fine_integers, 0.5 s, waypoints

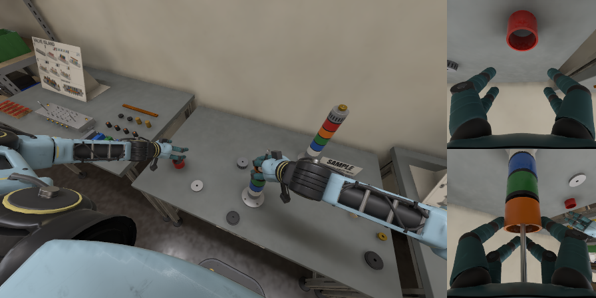R 462 43 245, 52 46 -72, -66 75 0, 49, tips 19 -31 130, 19 34 131, -19 5 130, -19 -6 130. L 478 430 111, 69 -7 -72, 9 100 0, 80, tips 18 48 131, 19 -48 131, -19 -48 131, -19 48 131. Base. Camera 123 33 714, 57 26 -78, 41 -91 0
46184,4282,24524,-8530,22486,3498,4910,1892,-3085,13026,1857,3446,13091,-1857,460,13034,-1857,-605,13028,47824,43002,11053,1103,23699,-468,7999,1806,4829,13129,1857,-4790,13149,-1857,-4789,13108,-1857,4776,13138,0,0,0

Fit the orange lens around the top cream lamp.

46184,4282,24124,-8549,22482,3484,3447,1889,-1857,12806,1857,1266,12597,-1857,-1336,12005,-1857,1189,12014,47755,42921,11062,1106,23698,-459,8063,1811,4849,13127,1857,-4826,13145,-1857,-4728,13155,-1857,4801,13166,34,47,4
